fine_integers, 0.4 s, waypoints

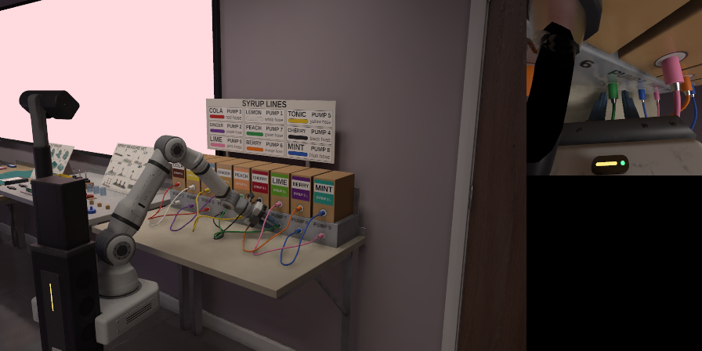R 641 -349 46, 44 -71 -54, -14 -65 74, 27. Base. Camera -1031 -1123 639, 88 43 -20, 44 -90 0
64108,-34940,4603,22058,771,5997,2651,0,0,0

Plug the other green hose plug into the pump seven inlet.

63331,-33979,5354,22044,773,6016,2650,6,-3,1
